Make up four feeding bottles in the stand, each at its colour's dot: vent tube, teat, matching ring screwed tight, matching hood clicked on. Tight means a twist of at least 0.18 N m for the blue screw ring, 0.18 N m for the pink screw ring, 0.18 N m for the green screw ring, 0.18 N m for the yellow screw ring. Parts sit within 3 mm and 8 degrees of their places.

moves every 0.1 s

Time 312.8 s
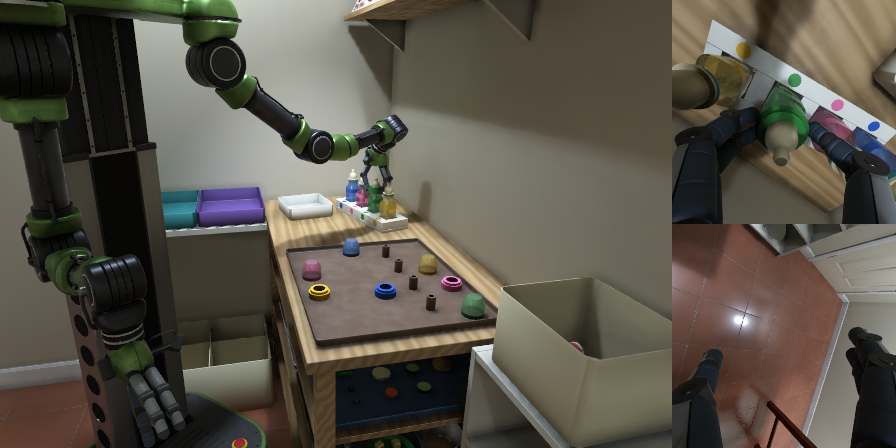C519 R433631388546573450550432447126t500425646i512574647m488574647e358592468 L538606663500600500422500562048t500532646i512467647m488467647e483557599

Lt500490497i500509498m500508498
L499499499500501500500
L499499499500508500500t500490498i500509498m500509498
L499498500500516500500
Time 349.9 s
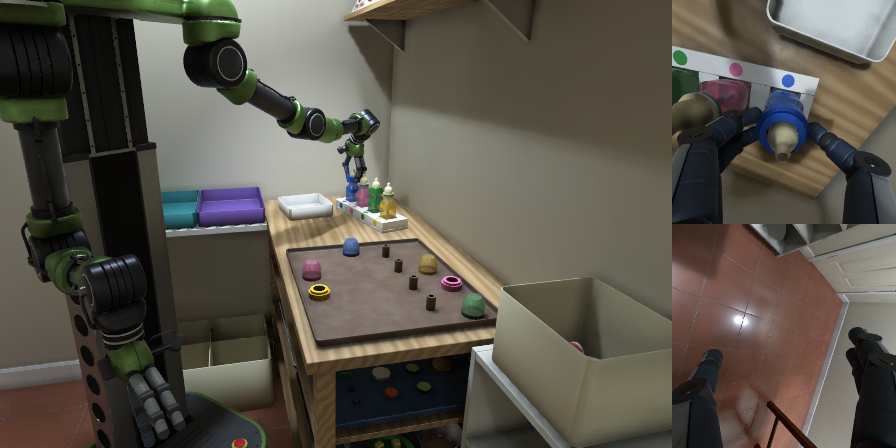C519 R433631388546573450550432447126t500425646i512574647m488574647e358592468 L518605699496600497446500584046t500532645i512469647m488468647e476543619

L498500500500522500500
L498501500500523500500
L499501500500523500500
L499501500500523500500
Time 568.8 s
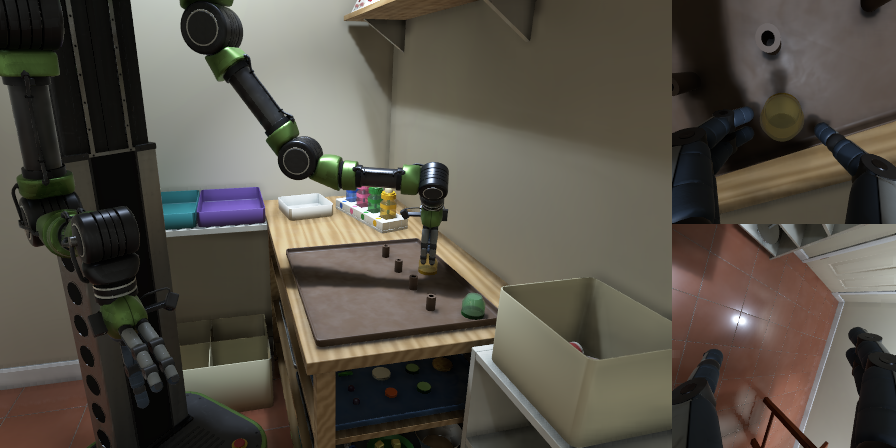C519 R433611388546573450550432446126t500425646i512574647m488574647e358572468 L566624546500600500524500597063t500541645i512461646m488461647e477556544

L498517500
L498513500
L498510500
L499505500
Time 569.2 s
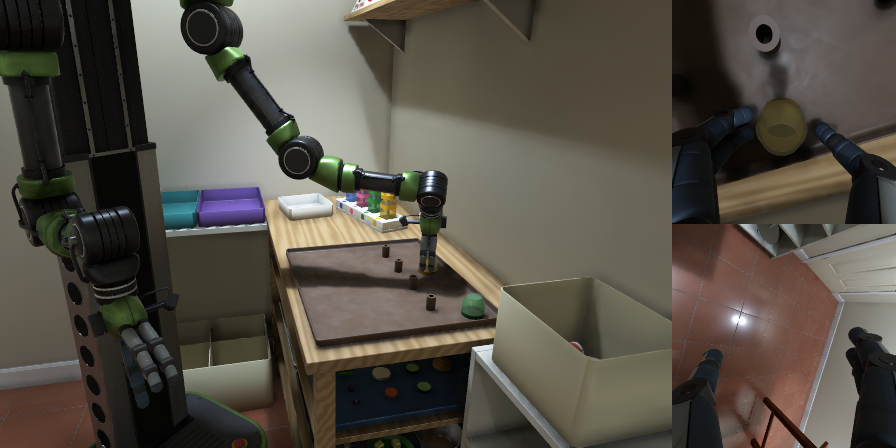C519 R433611388546573450550432446126t500425646i512574647m488574647e358572468 L565629546500600500524500597063t500541645i512461646m488461647e478555544

hold
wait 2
Lt500495500i500505500m500505500
hold
Lt500495500m500505500
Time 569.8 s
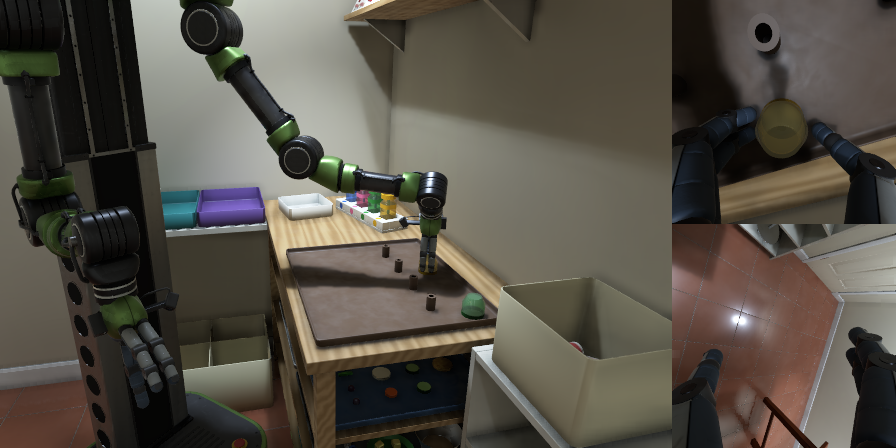C519 R433611388546573450550432446126t500425646i512574647m488574647e358572468 L566629546500600500524500597056t500537645i512464646m488464647e478555544

Lt500495500i500505500m500505500
Lt500495500i500505500m500505500
Lt500495500i500505500m500505500
Lt500495500i500505500m500505500
Lt500499500i500501500m500501500
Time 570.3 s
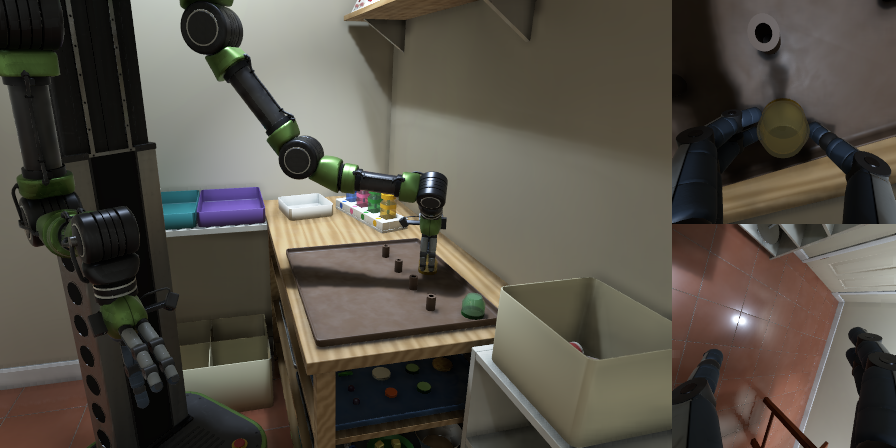C519 R433611388546573450550432446126t500425646i512574647m488574647e358572468 L566629546500600500524500597046t500532646i512469647m488469647e478555544

Lt500493498i500504499m500505499
Lt500488497i500509498m500509498
Lt500484495i500512497m500512497
Lt500485496m500512497
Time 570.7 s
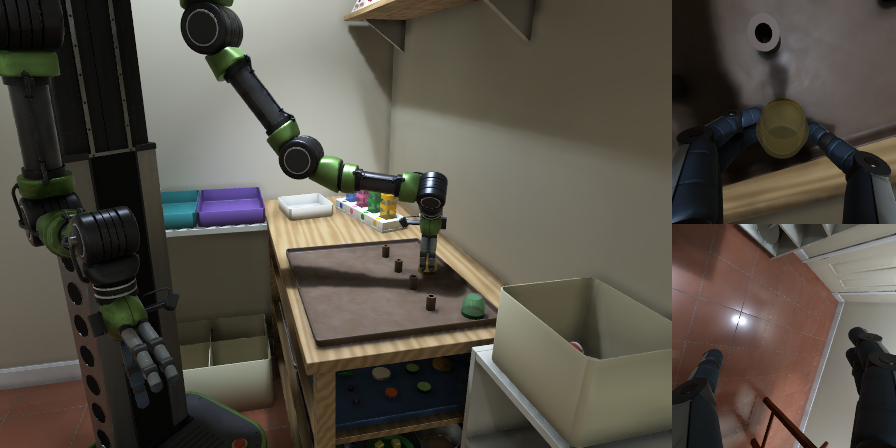C519 R433611388546573450550432446126t500425646i512574647m488574647e358572468 L566629546500600500524500597044t500530645i512469646m488469647e478555544

Li500513497m500513497
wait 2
L499489500
L499479501
L498466506
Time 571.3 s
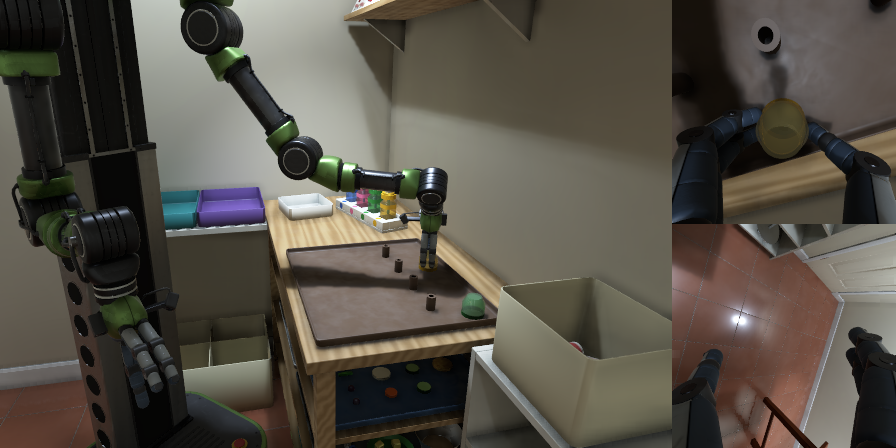C519 R433611388546573450550432446126t500425646i512574647m488574647e358572468 L566625546500600500524500597044t500530645i512469646m488469647e477556544

L496458514499499500500
L493458528499496500500
L491462540500494500500
L490467549500492500500
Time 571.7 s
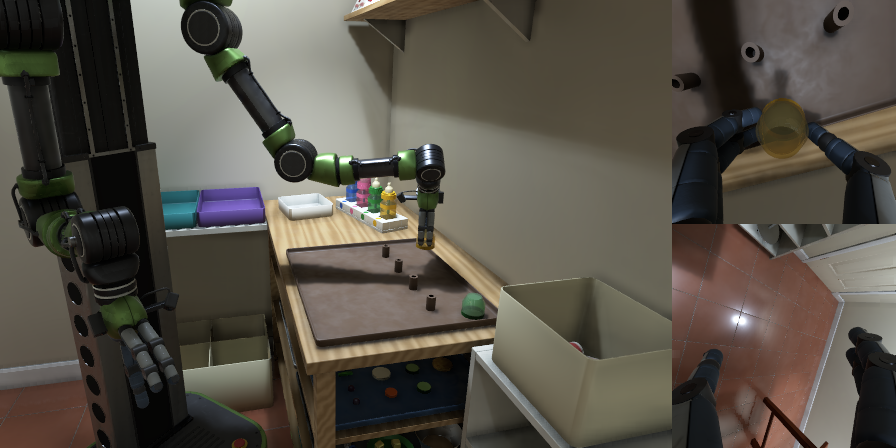C519 R433611388546573450550432446126t500425646i512574647m488574647e358572468 L564614553501600500521500598044t500530645i512469646m488469647e474558548

L489470553500492500500
L489470555500491500500
L488470556500490501500
L487470556500490501500
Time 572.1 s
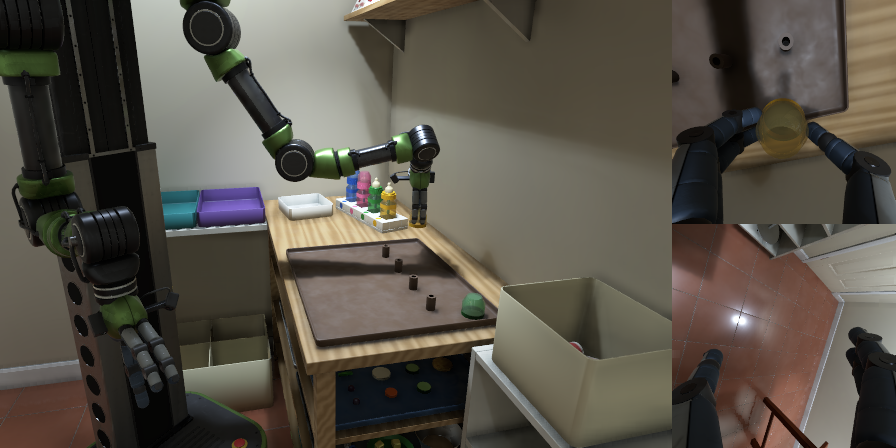C519 R433611388546573450550432446126t500425646i512574647m488574647e358572468 L561602573501600499509501600044t500530645i512470646m488469647e473559554

L486470556500489500500
L486471555501489500500
L485472554501488500500
L486473553500487500500
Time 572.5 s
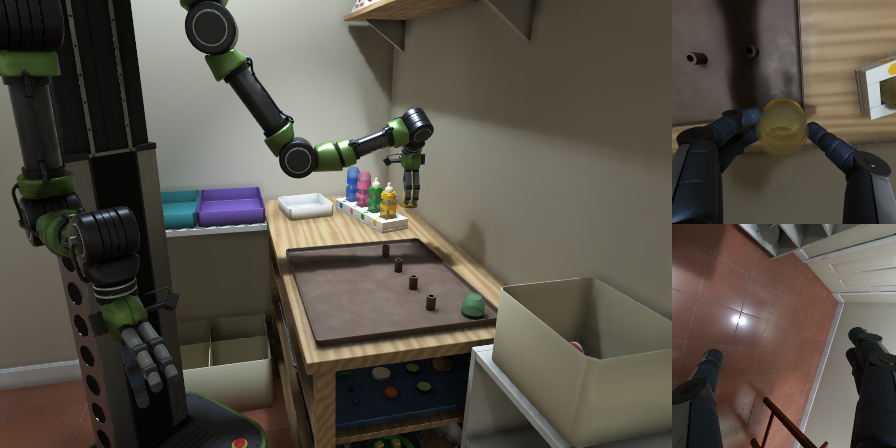C519 R433611388546573450550432447126t500425646i512574647m488574647e358572468 L557593592501600499496501600044t500530645i512470646m488469647e474558561

L487473554500487500500
L488476556500486500500
L489479559501486501500
L489483560500485501500
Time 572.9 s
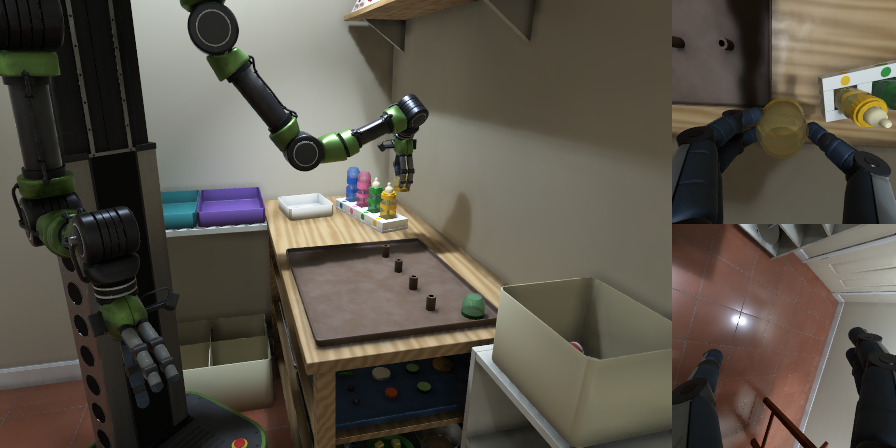C519 R433611388546573450550432447126t500425646i512574647m488574647e358572468 L553586611501600499480501598044t500530645i512470646m488469647e477555569

L489487560500484501500
L489491561500483500500
L488495561501483500500
L488501559501483500500
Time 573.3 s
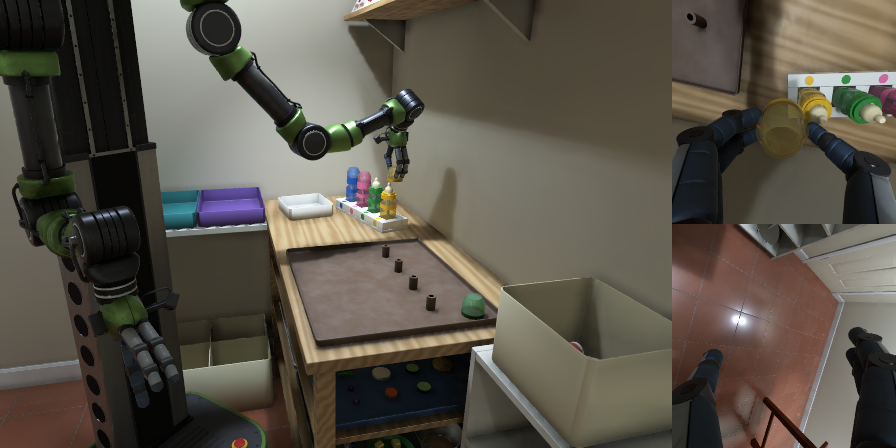C519 R433611388546573450550432447126t500425646i512574647m488574647e358572468 L550584631500600499462501592044t500530645i512470646m488469647e480550579

L488508554501485500500
L492520539500489499500
L495529522
L498532508
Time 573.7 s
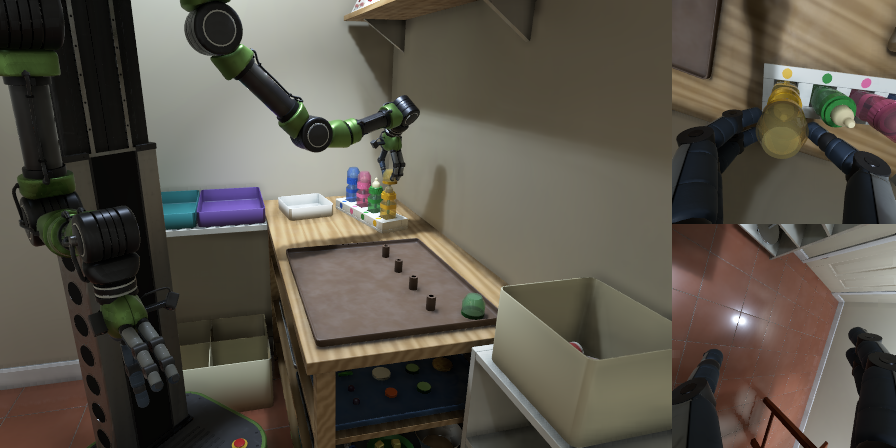C519 R433611388546573450550432447126t500425646i512574647m488574647e358572468 L548591644500600499451501587044t500530645i512470646m488469647e482546587

L499527502
L499517500501500500500
hold
hold
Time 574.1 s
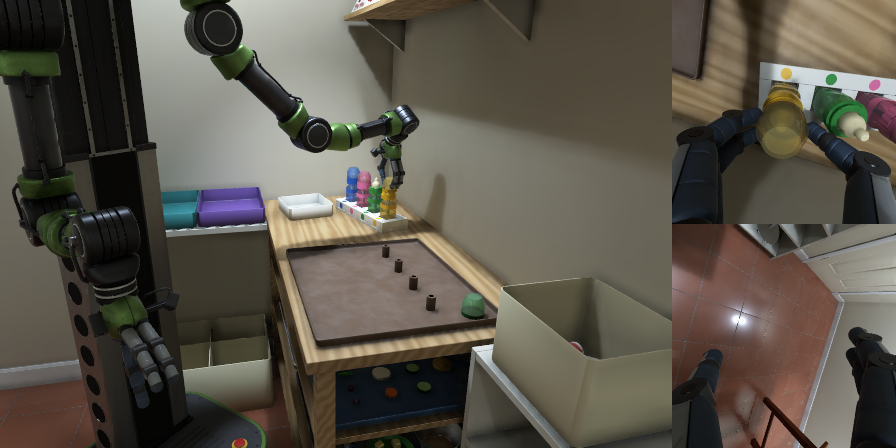C519 R433611388546573450550432446126t500425646i512574647m488574647e358572468 L548597644500600499451501587044t500530645i512470646m488469647e481546587

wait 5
L498498499
hold
hold
hold
hold
L498499499
L497499499500500499500
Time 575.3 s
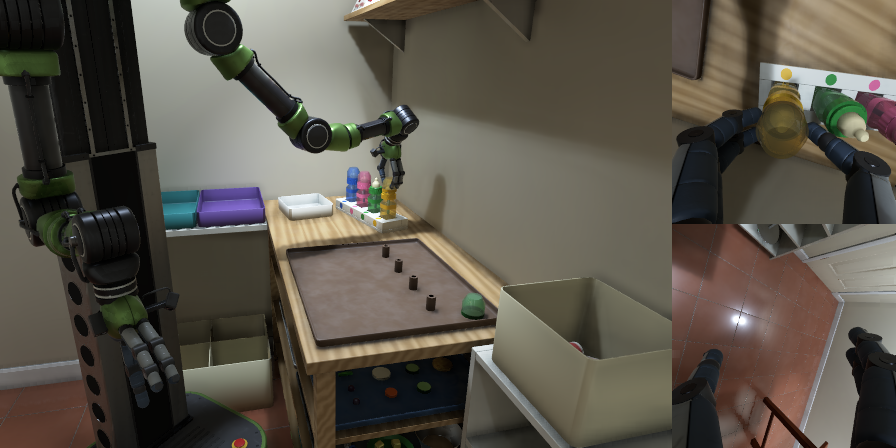C519 R433611388546573450550432447126t500425646i512574647m488574647e358572468 L548596644500600500451501587044t500530645i512470646m488469647e481546586

L497500498500500498500
L496500498
hold
L498499499
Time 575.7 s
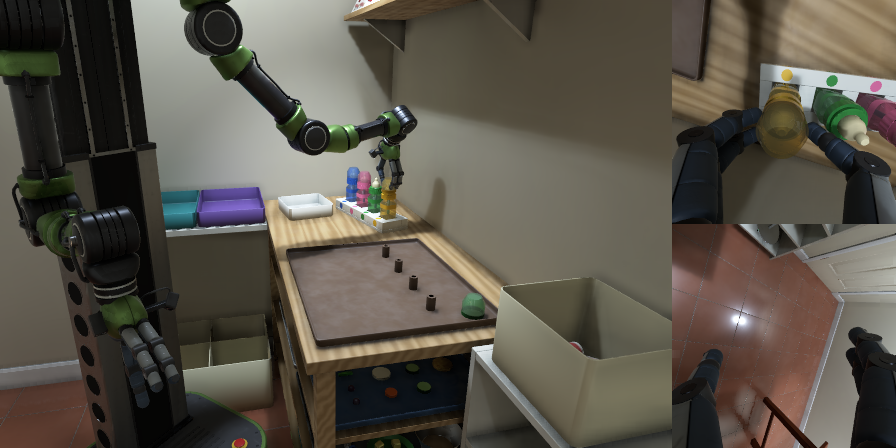C519 R433611388546573450550432447126t500425646i512574647m488574647e358572468 L547597643502600500451501587044t500530645i512470646m488469647e480548586

hold
L499500499
L499501499
hold
L498501500
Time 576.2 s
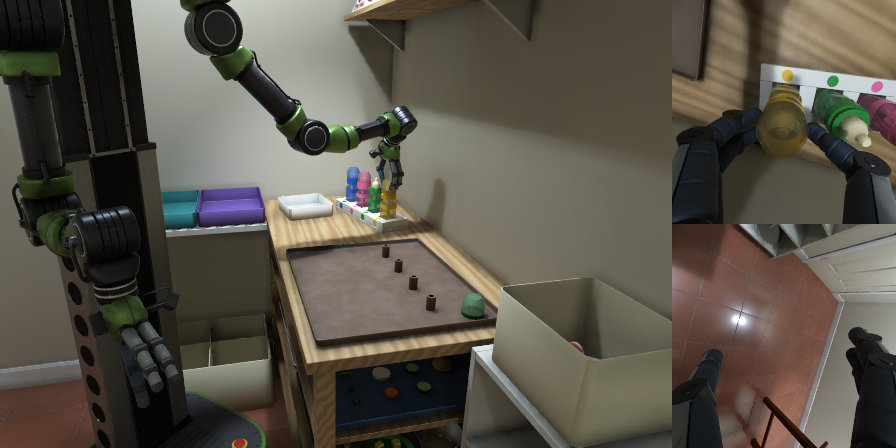C519 R433611388546573450550432447126t500425646i512574647m488574647e358572468 L548597643502600499451501587044t500530645i512470646m488469647e480548586

L498501500
hold
L499501499t500487497m500514496
hold
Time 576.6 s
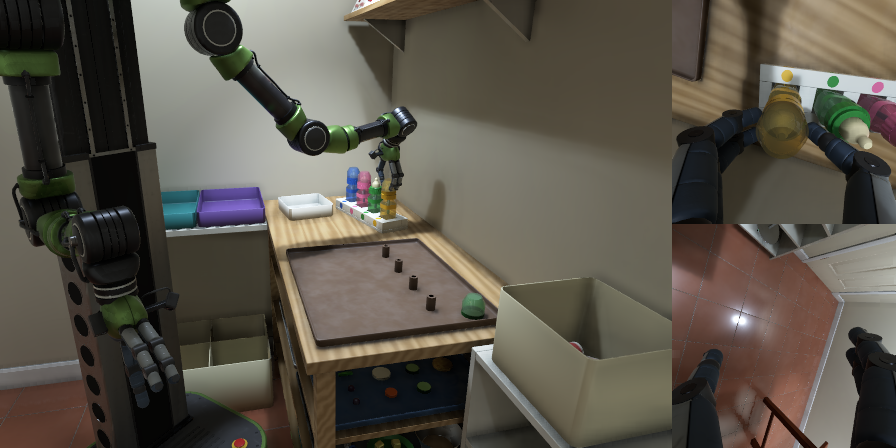C519 R433611388546573450550432447126t500425646i512574647m488574647e358572468 L547598643502600499451501587044t500530645i512470646m488469647e480548586

L499501499
hold
hold
L499500500
hold
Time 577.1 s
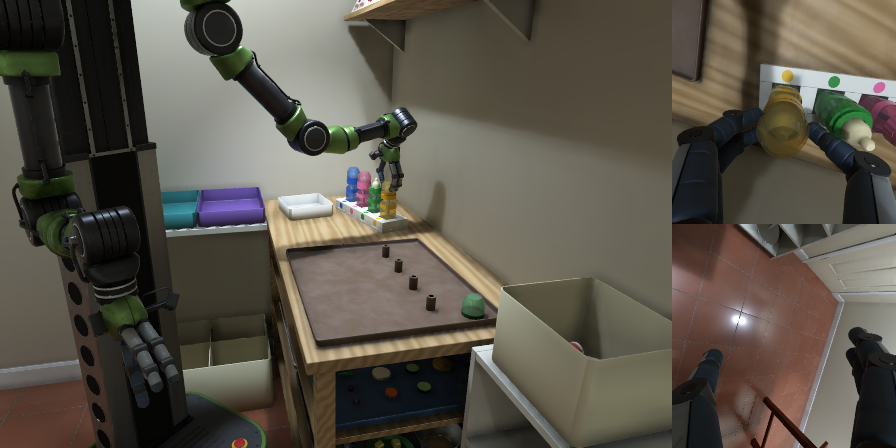C519 R433611388546573450550432447126t500425646i512574647m488574647e358572468 L547599643502600500451501587044t500531645i512470646m488470646e480548586

L498501500
L498501500
hold
L499501500
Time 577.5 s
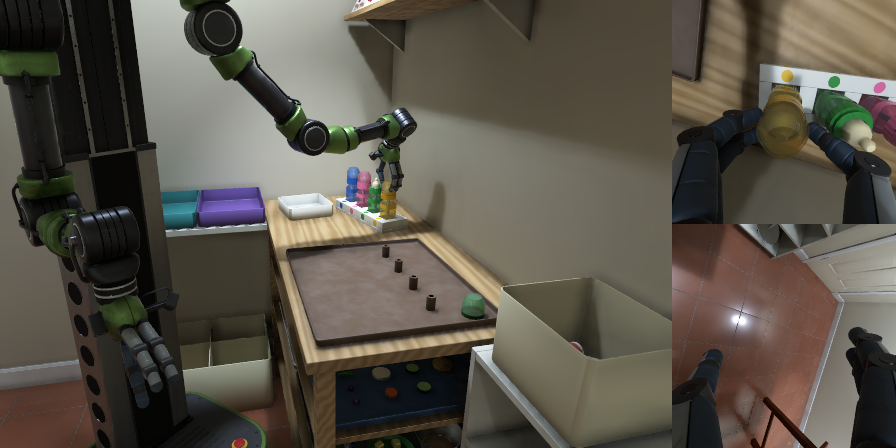C519 R433611388546573450550432447126t500425646i512574647m488574647e358572468 L547599643502600500451501587043t500531645i512470646m488470646e480548586

L499502500
hold
hold
L499499500
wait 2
L498499499
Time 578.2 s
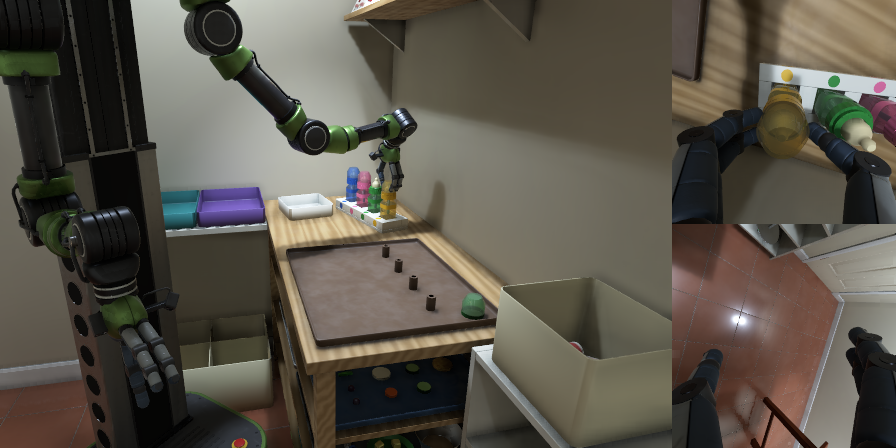C519 R433611388546573450550432447126t500425646i512574647m488574647e358572468 L548599643502600500451501587043t500531645i512470646m488470646e480548586

hold
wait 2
L499498500
L499497499
L499496499
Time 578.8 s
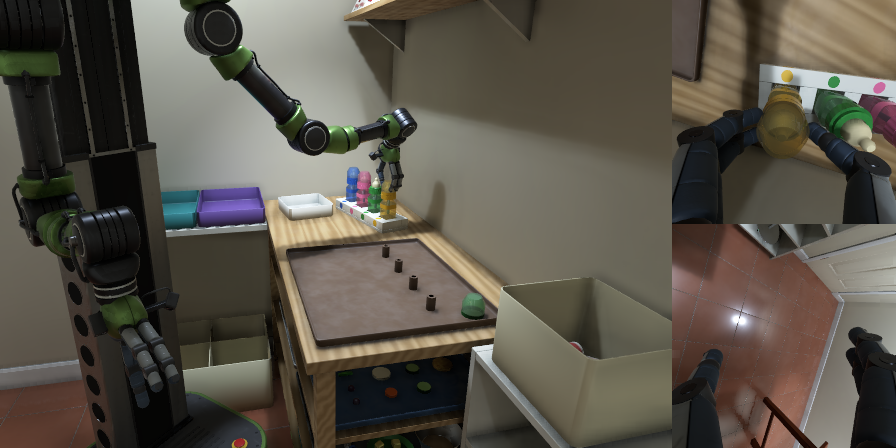C519 R433611388546573450550432447126t500425646i512574647m488574647e358572468 L547599643502600500451501587043t500531645i512470646m488470646e480548586

L499495499
hold
L499496500499500499500
hold
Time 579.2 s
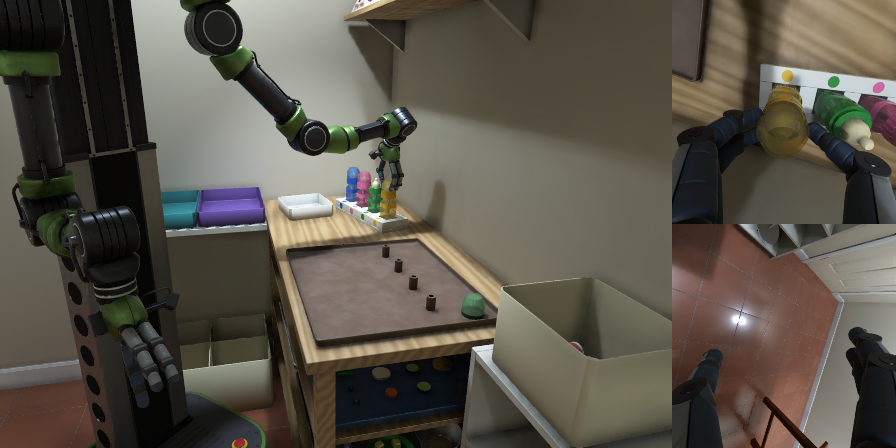C519 R433611388546573450550432447126t500425646i512574647m488574647e358572468 L547598643502600499451502587043t500531645i512470646m488470646e480548586

L499498500
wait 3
L498500499
hold
L498501500
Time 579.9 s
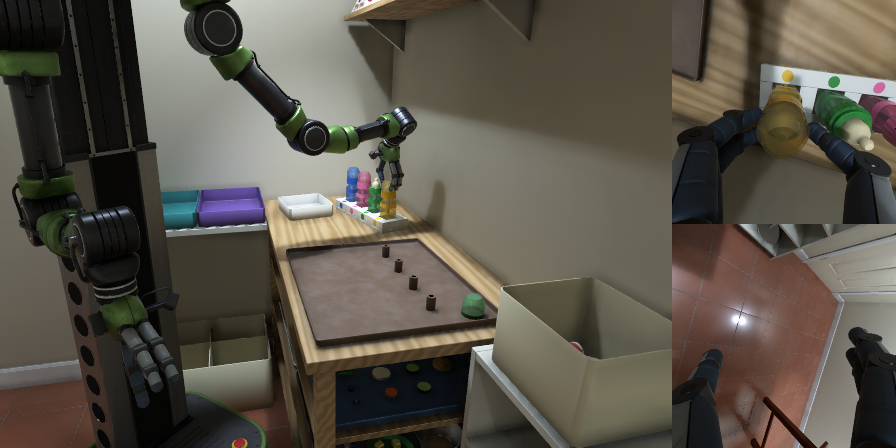C519 R433611388546573450550432447126t500425646i512574647m488574647e358572468 L547598643502600499451502587043t500531645i512470646m488470646e480548586

L499501500
L499501500
L499501500
hold
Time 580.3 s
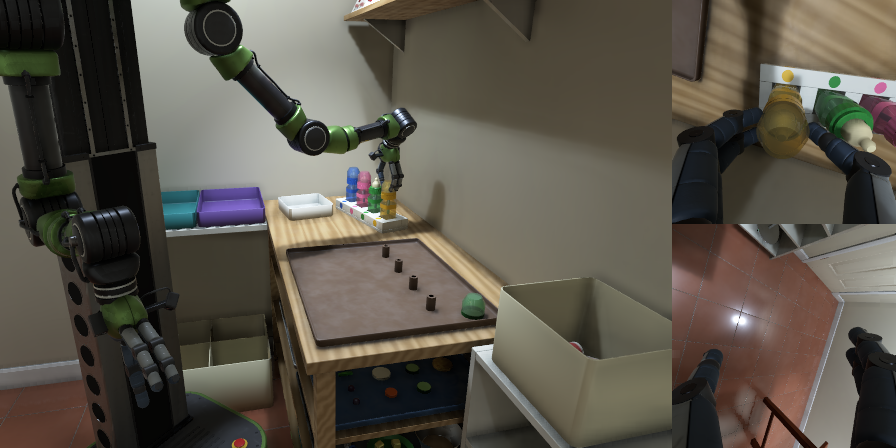C519 R433611388546573450550432447126t500425646i512574647m488574647e358572468 L547599643502600499451502587043t500531645i512470646m488470646e480548586

L498500499
L498501499
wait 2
L499501499500500500500t500493499i500506499m500507499
Lt500501500i500501500m500501500
Lt500501500i500498500m500498500
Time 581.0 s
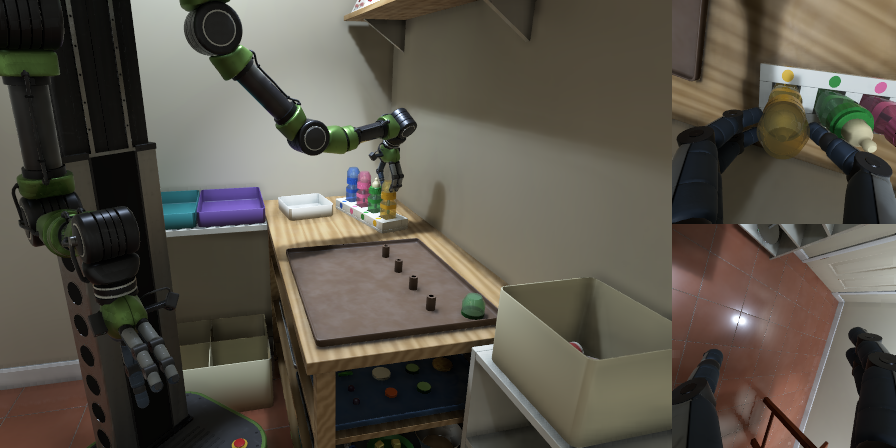C519 R433611388546573450550432447126t500425646i512574647m488574647e358572468 L548599643503600499451502587046t500533645i512470646m488470646e480548586

Lt500502500i500497500m500497500
Lt500503500i500496500m500496500
Lt500507500i500492500m500492500
Lt500507500
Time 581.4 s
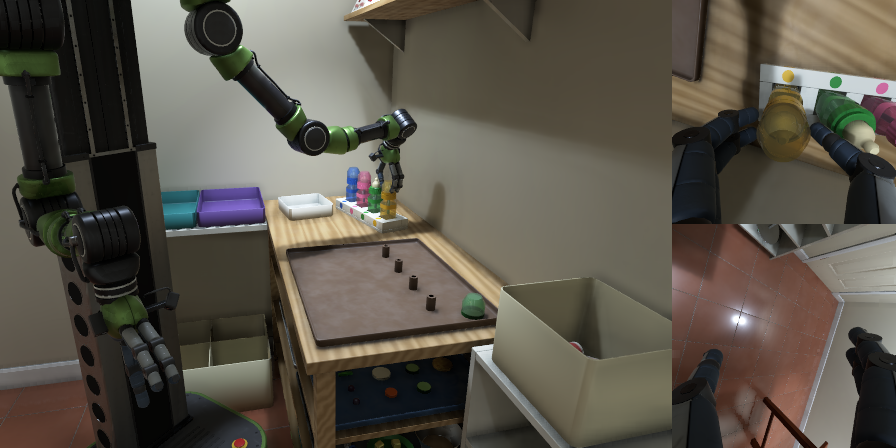C519 R433611388546573450550432447126t500425646i512574647m488574647e358572468 L548600643502600499451502587056t500537645i512464646m488464646e480548586

hold
hold
hold
L498493500t500500501
L498484500
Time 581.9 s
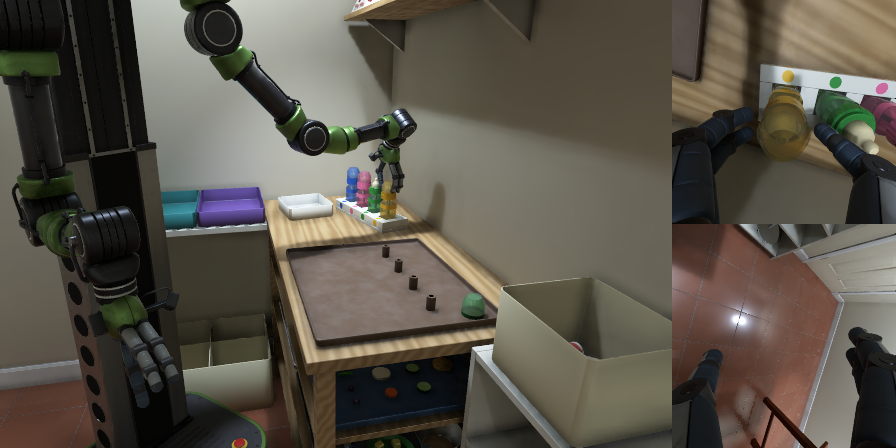C519 R433611388546573450550432447126t500425646i512574647m488574647e358572468 L547599643502600499451502587063t500541645i512461646m488461646e480548586

L499472496500501500500
L501462490500503500500
L504464476500508500500
L508476458500514500500
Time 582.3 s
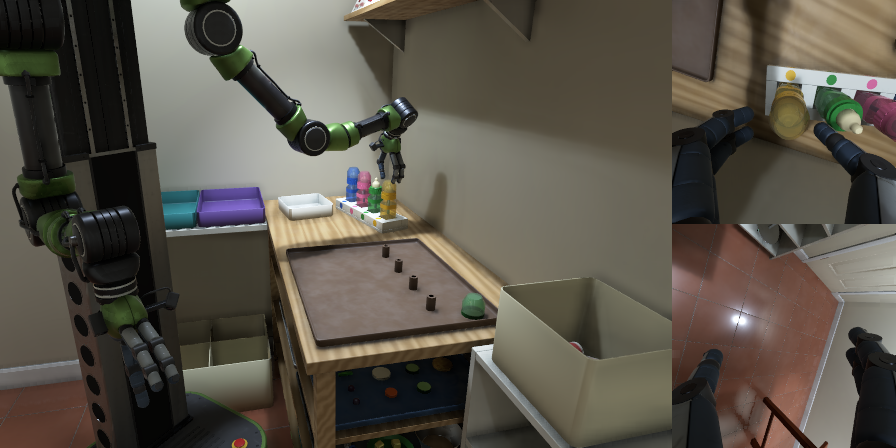C519 R433611388546573450550432447126t500425646i512574647m488574647e358572468 L548589640503600499454502589063t500540646i512461646m488461646e480548585

L512488444501519500500
L514495437501522500500
L514497436501523500500
L513498436500523500500
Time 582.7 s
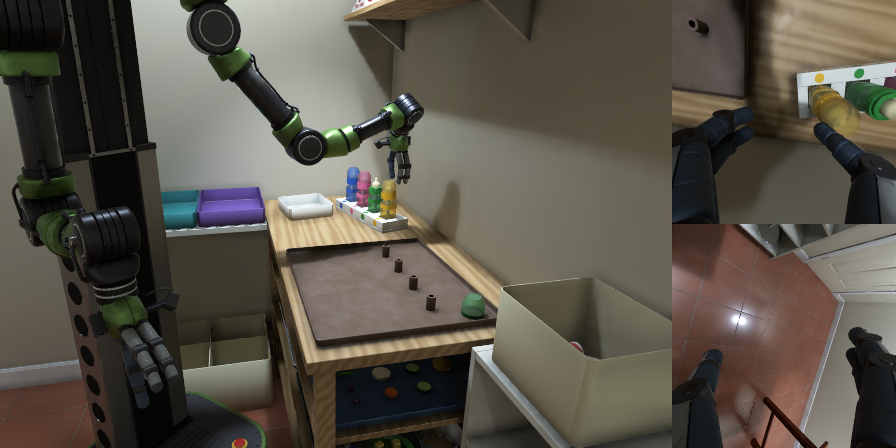C519 R433611388546573450550432446126t500425646i512574647m488574647e358572468 L553586621502600500476501597063t500540646i512461646m488460646e478553575

L512500436500522500500
L512502436500522500500
L513504435500523500500
L513505434500523500500
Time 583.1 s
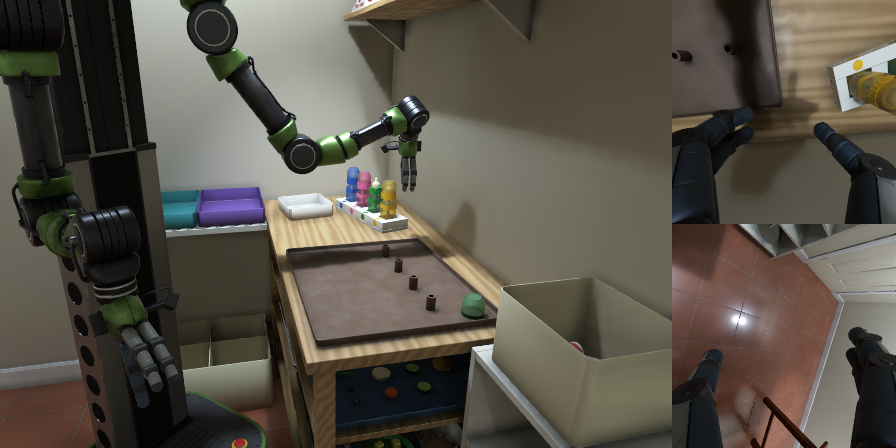C519 R433611388546573450550432447126t500425646i512574647m488574647e358572468 L557587600502600500502500600063t500540646i512461646m488460646e475557565

L513505433500523500500
L513504432500522500500
L513504432500522500500
L513505433500522500500
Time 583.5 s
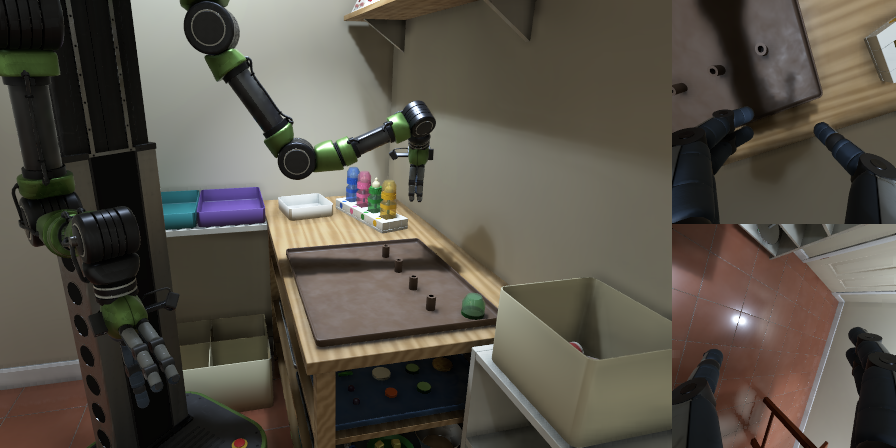C519 R433611388546573450550432447126t500425646i512574647m488574647e358572468 L561589580501600500524500597063t500540646i512461646m488460646e474559556

L512506434500521500500
L513506435500521500500
L514506436500521500500
L514506436500520500500
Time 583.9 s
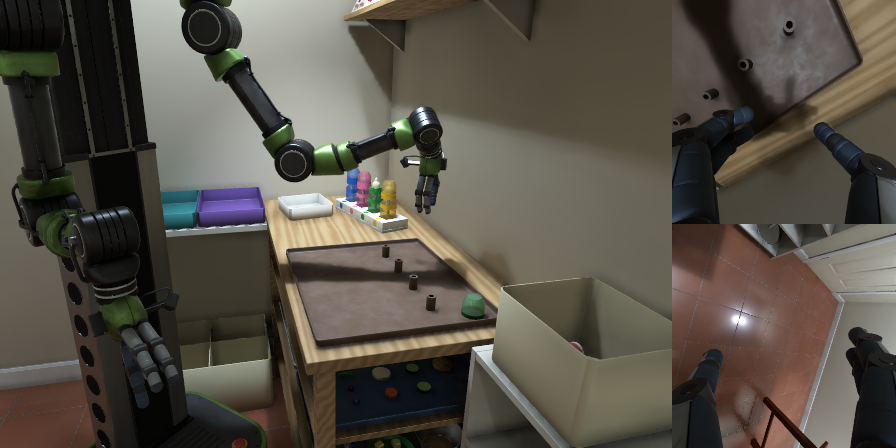C519 R433611388546573450550432446126t500425646i512574647m488574647e358572468 L566591558501600500548499588063t500540646i512461646m488460646e474558549

L514507435499520500500
L513507434499519500500
L513507434499518500500
L513506435500518500500
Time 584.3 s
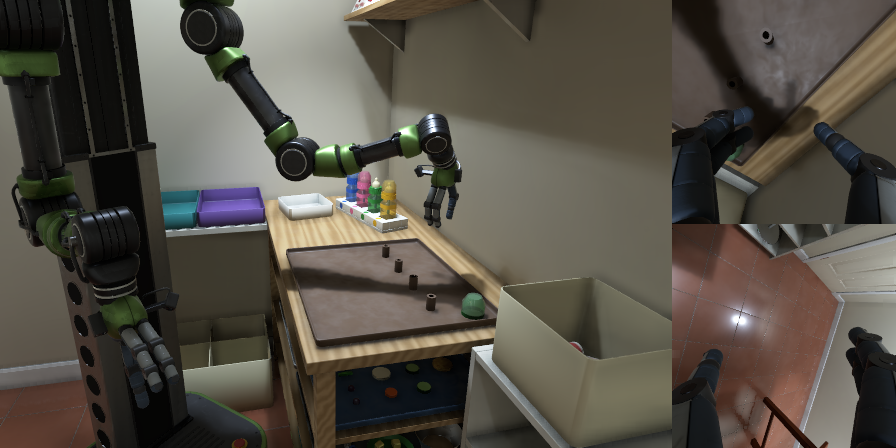C519 R433611388546573450550432446126t500425646i512574647m488574647e358572468 L571594533500600500568500573063t500540646i512461646m488460646e477555541

L513506435500518500500
L513505436500517499500
L513505436499516499500
L514506435499516500500
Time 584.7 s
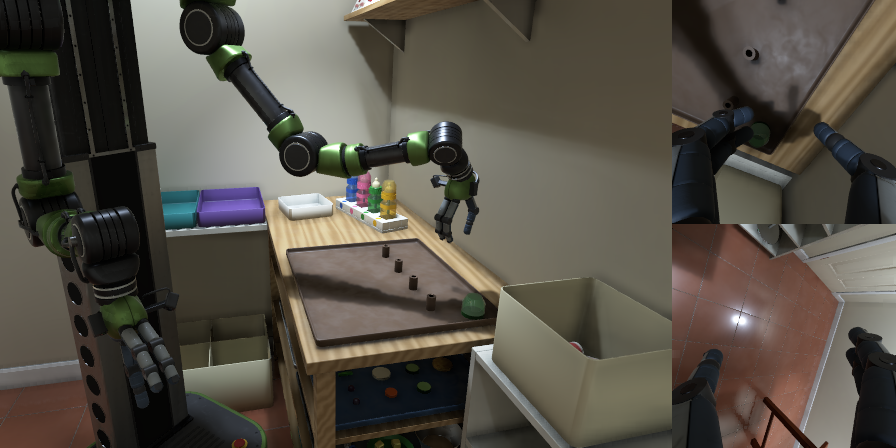C519 R433611388546573450550432446126t500425646i512574647m488574647e358572468 L576596511500600500581500558063t500540646i512461646m488460646e481550532

L513505438499515500500
L511504445500513500500
L508503455500511499500
L506502464500508499500
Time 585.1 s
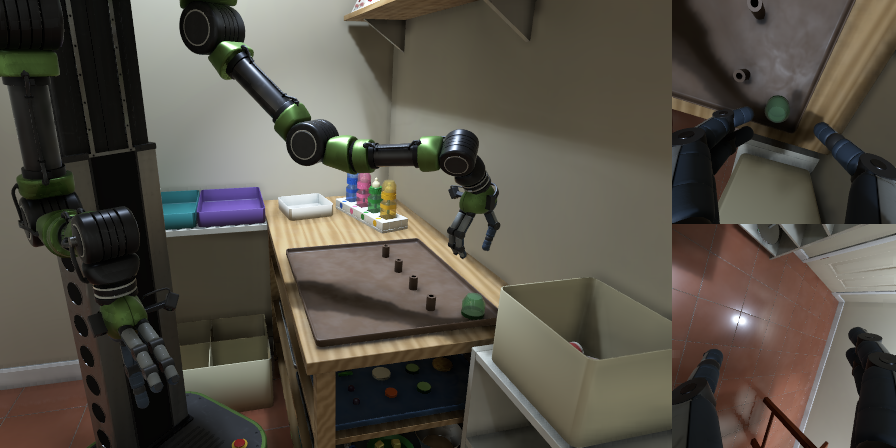C519 R433611388546573450550432446126t500425646i512574647m488574647e358572468 L580598492500600501590500544063t500540646i512461646m488460646e487541523

L503501476499505500500
L501500487499503500500
hold
hold
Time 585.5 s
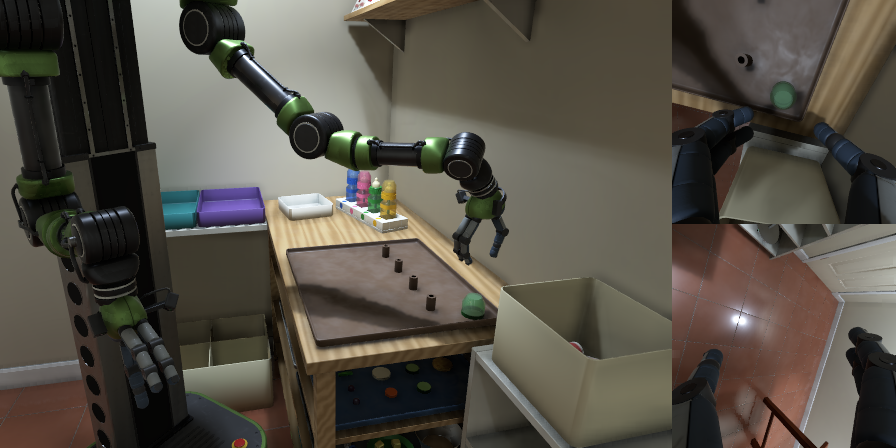C519 R433611388546573450550432446126t500425646i512574647m488574647e358572469 L581599486500600500592500540063t500540646i512461646m488460646e489538520

hold
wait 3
L499500502
hold
hold
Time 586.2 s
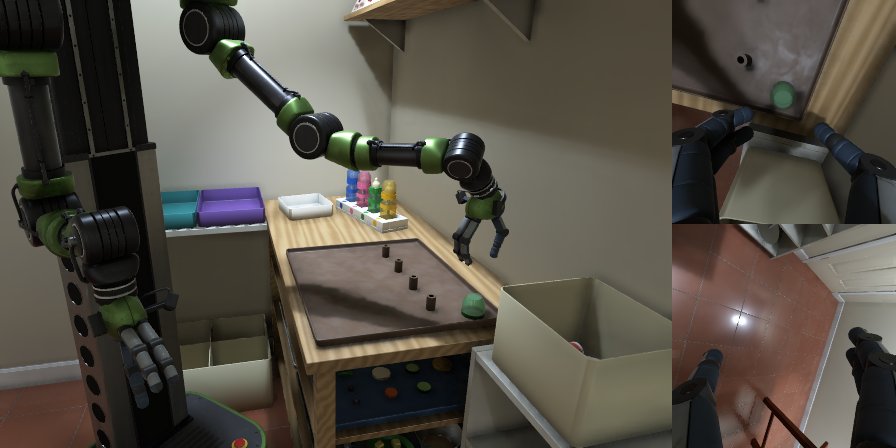C519 R433611388546573450550432446126t500425646i512574647m488574647e358572468 L581599486500600500592500540063t500540646i512461646m488460646e489538520

hold
hold
R499504500e501505499 L499503500e501502499
R499512500e501513499 L499511500e501510499
R499522500e501521499 L499521500e501518499
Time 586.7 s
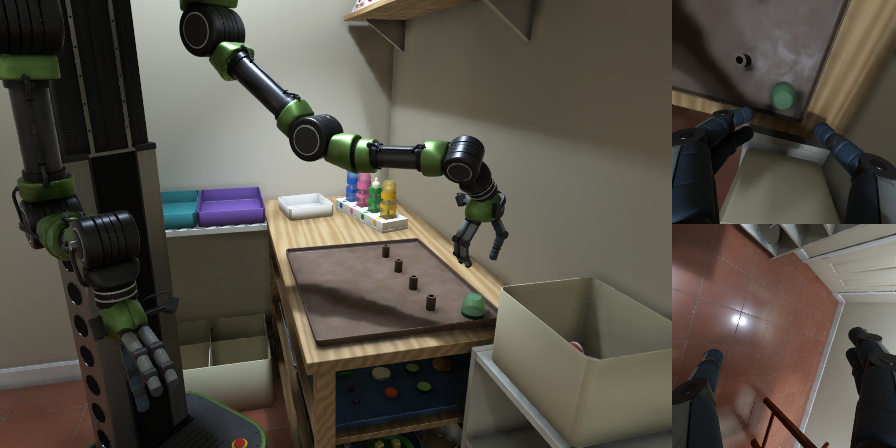C519 R433614388546573450550432446126t500425646i512574647m488574647e358574468 L581601486500600500592500540063t500540646i512461646m488460646e489539520

R499529501e500525499 L499529501e502523499
R499531501e500527500 L499531501e502524499
R499529501e500527499 L499529501e501525499
R499528501e501527499 L499527501e501525499
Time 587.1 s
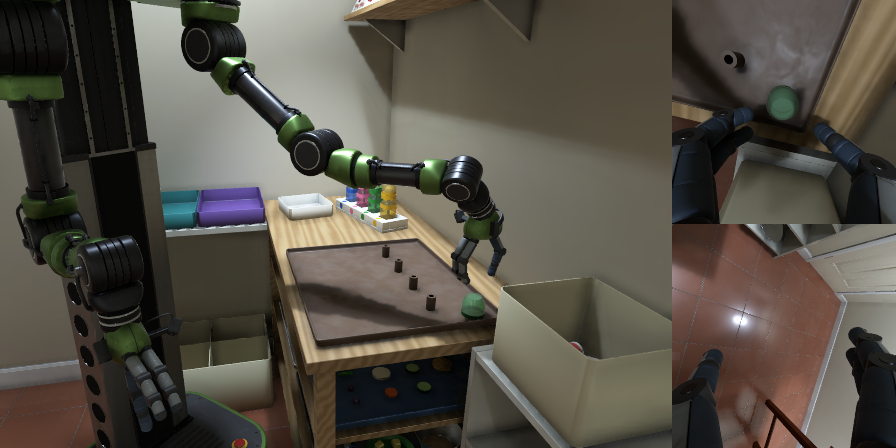C519 R433623388546573450550432446126t500425646i512574647m488574647e358582469 L581611486500600500592500540063t500540646i512461646m488460646e489547520

R499526500e501527499 L499525501e501525499
R499522500e502527498 L499521500e501525499
Re502521498 Le501519499
L499505500
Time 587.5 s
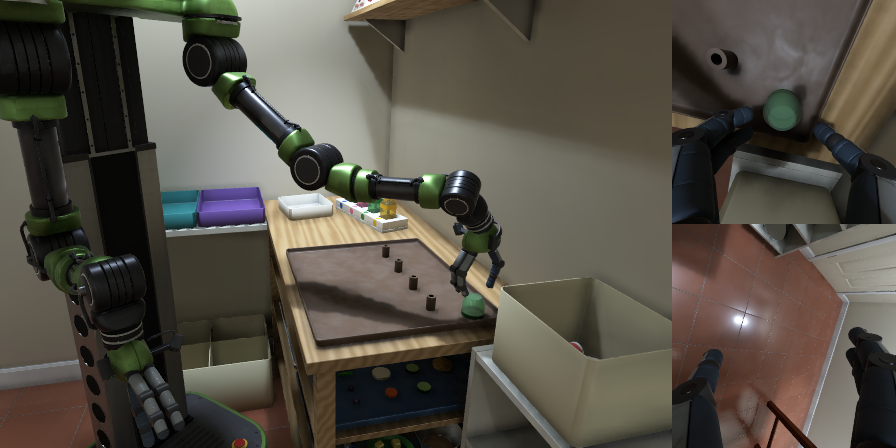C519 R433631388546573450550432446126t500425646i512574647m488574647e358591469 L581618486500600500592500540063t500540646i512461646m488460646e489556520

hold
hold
hold
L498502501
L498505500
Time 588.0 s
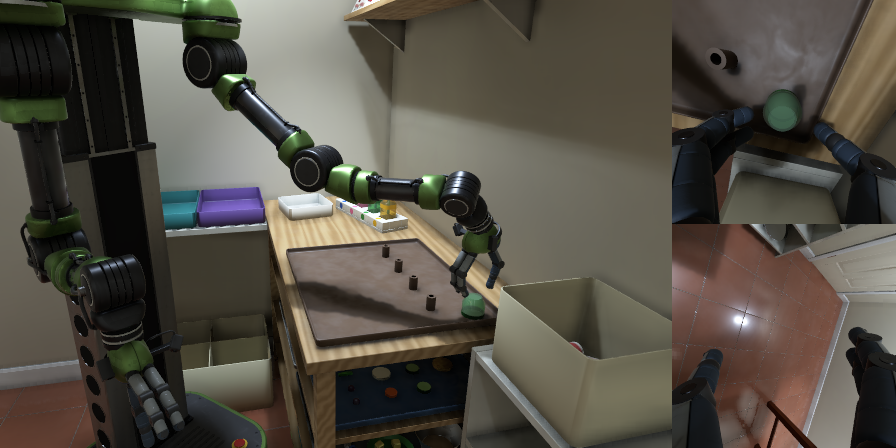C519 R433631388546573450550432446126t500425646i512574647m488574647e358592468 L581619486500600500592500540063t500540646i512461646m488460646e489557520

R500500501 L498510500
L498514500
L498516501
L498517501
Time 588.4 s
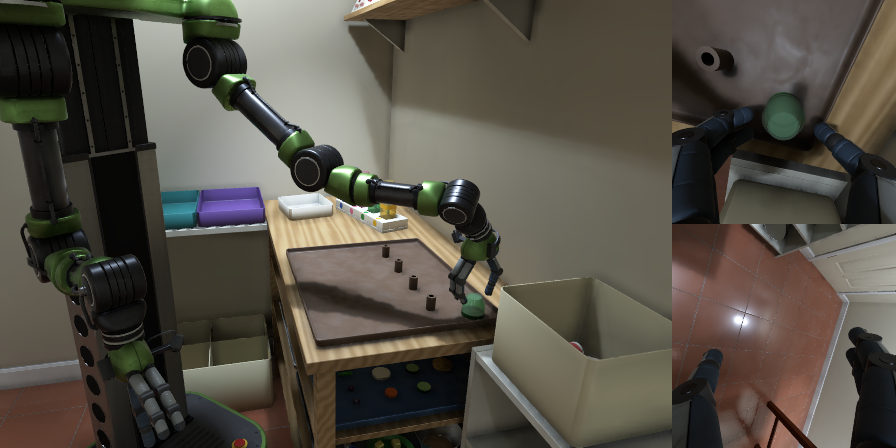C519 R433631388546573450550432446126t500425646i512574647m488574647e358592468 L581624486500600500592500540063t500540646i512461646m488460646e489557520

R499500500 L499516501
L499514501
L499511501
L499508501
